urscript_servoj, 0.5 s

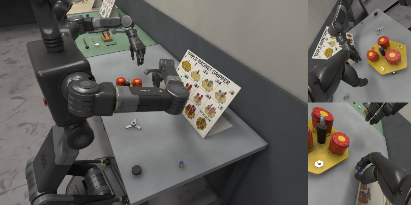R joints 75 17 -87 81 84 -50 -15, 484 71 886, 0 0 -100, 25 97 0, 10, tips 15 33 124, 24 59 125, 6 58 125, -10 40 62, -21 40 56. L joints 86 60 -82 99 117 -71 -55, 435 225 1004, -1 0 -100, -2 100 0, 65, tips 15 -7 124, 24 -87 125, 6 -87 125, -10 -40 66, -22 -39 59. Torso joints 316. Base. Camera -58 -759 1597, 41 65 -65, 85 -53 0
servoj([1.3175, 0.2934, -1.5204, 1.4178, 1.4640, -0.8711, -0.2559]) # right
rq_move(229) # right
set_thumb([0.015, 0.033, 0.124]) # right
set_index([0.024, 0.059, 0.125]) # right
set_middle([0.006, 0.058, 0.125]) # right
set_ring([-0.010, 0.040, 0.062]) # right
set_little([-0.021, 0.040, 0.056]) # right
servoj([1.5017, 1.0533, -1.4289, 1.7222, 2.0470, -1.2406, -0.9529]) # left
rq_move(82) # left
set_thumb([0.015, -0.007, 0.124]) # left
set_index([0.024, -0.087, 0.125]) # left
set_middle([0.006, -0.087, 0.125]) # left
set_ring([-0.010, -0.040, 0.066]) # left
set_little([-0.022, -0.039, 0.059]) # left
set_torso([0.316])
set_base([0.000, 0.000, 0.0000])

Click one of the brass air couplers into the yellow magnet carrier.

servoj([1.3925, 0.3682, -1.5651, 1.7495, 1.1365, -0.9362, 0.4090]) # right
rq_move(255) # right
set_thumb([0.017, 0.054, 0.117]) # right
set_index([0.022, 0.048, 0.121]) # right
set_middle([0.005, 0.049, 0.121]) # right
set_ring([-0.010, 0.041, 0.058]) # right
set_little([-0.021, 0.041, 0.052]) # right
servoj([1.4849, 0.9616, -1.4507, 1.5110, 1.9128, -1.0856, -0.7266]) # left
rq_move(81) # left
set_thumb([0.016, -0.007, 0.124]) # left
set_middle([0.006, -0.088, 0.125]) # left
set_torso([0.318])
set_base([0.000, 0.000, 0.0003])
